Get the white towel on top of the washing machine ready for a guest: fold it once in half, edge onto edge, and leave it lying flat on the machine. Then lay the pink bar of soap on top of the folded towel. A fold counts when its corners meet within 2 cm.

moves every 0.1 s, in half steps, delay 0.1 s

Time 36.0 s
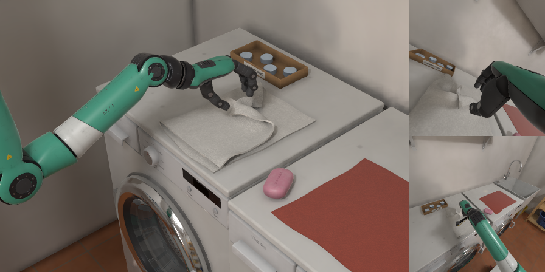C536 R508711582545587519580451534046t521525653i530592654m506592655

R499536501511492480500
R499530501507492484500m500499500
R501522501504494490500
R506516503504498496500
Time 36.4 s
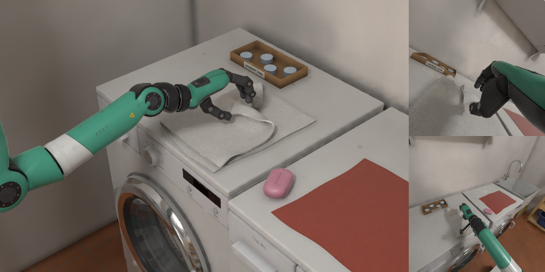C536 R508717582555578528570438536046t521525653i530591654m506591655

R510514507
R516510509
R522506509
R523502511
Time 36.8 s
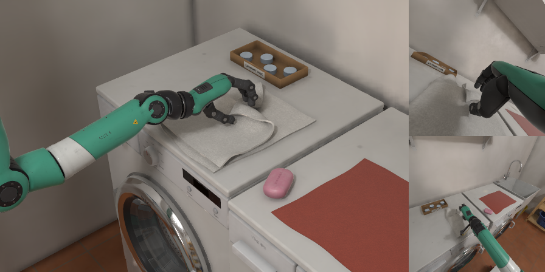C536 R510720584557577530568436535046t521525653i530591654m506591655

R520502511
R519502512
R519500512
R514500508
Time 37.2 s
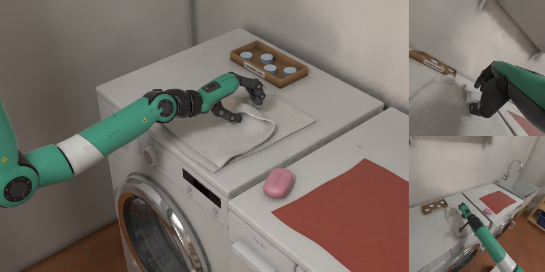C536 R515721586556577530568436535046t521525653i530591654m506591655

R509498505
R506500503
R501500501
hold
